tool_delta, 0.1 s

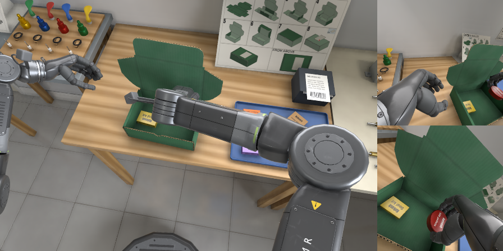R -37 615 369, 0 100 0, 24 0 97, 51, tips 15 11 125, 21 77 125, 4 76 126, -12 70 122, -27 83 109. L -301 561 451, 70 69 -17, -24 0 -97, 30, tips 15 -24 124, 21 -69 125, 4 -69 125, -12 -70 122, -27 -71 109. Base. Camera 1528, -1 89 46, 100 1 0

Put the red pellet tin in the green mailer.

R538500515500500500485t501518498i500490498m500493498l500500500 L500500500500500500500i500500499m500500500r500500500l500500500 B500500500
